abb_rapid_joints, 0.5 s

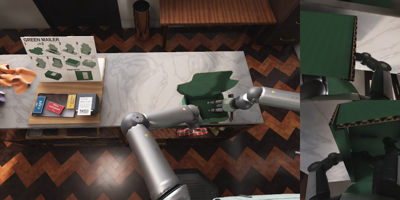R joints 85 28 -113 92 -54 -18 62, 584 -126 915, 27 6 -96, -1 100 6, 4, tips 0 -14 129, 23 79 145, 0 8 130, -23 84 143. L joints 77 30 -110 102 -50 -44 64, 563 101 906, 50 -4 -87, -1 100 -5, 4, tips 0 12 128, 23 -78 144, 0 -9 130, -23 -87 141. Torso joints 866. Base. Camera 200 338 1940, 40 -2 -92, -4 -100 1
T_ROB_R: MoveAbsJ [84.9,28.0,-113.2,92.3,-54.1,-18.3,61.9], vmax, fine, tool0;
T_ROB_R: g_MoveTo 4.1;
T_ROB_R: Set_thumb [0.0,-13.8,128.6];
T_ROB_R: Set_index [23.0,79.0,144.7];
T_ROB_R: Set_middle [0.0,8.0,130.3];
T_ROB_R: Set_ring [-23.0,84.1,142.9];
T_ROB_L: MoveAbsJ [76.8,29.8,-109.9,102.4,-49.9,-43.6,63.8], vmax, fine, tool0;
T_ROB_L: g_MoveTo 3.7;
T_ROB_L: Set_thumb [0.0,11.9,128.5];
T_ROB_L: Set_index [23.0,-78.4,144.3];
T_ROB_L: Set_middle [0.0,-9.5,130.2];
T_ROB_L: Set_ring [-23.0,-86.9,141.4];
Set_torso [865.9];
Set_base [0.0,0.0,0.0];

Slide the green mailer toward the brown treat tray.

T_ROB_R: MoveAbsJ [85.5,26.3,-112.6,90.2,-55.5,-17.4,62.5], vmax, fine, tool0;
T_ROB_R: g_MoveTo 0.0;
T_ROB_R: Set_thumb [0.0,0.0,119.3];
T_ROB_R: Set_index [23.0,78.0,144.7];
T_ROB_R: Set_middle [0.0,-14.7,113.3];
T_ROB_R: Set_ring [-23.0,82.2,143.6];
T_ROB_L: MoveAbsJ [78.5,30.7,-110.7,102.1,-49.0,-41.7,62.5], vmax, fine, tool0;
T_ROB_L: g_MoveTo 0.0;
T_ROB_L: Set_thumb [0.0,-1.4,119.4];
T_ROB_L: Set_index [23.0,-77.2,144.9];
T_ROB_L: Set_middle [0.0,12.6,114.1];
T_ROB_L: Set_ring [-23.0,-89.2,140.1];
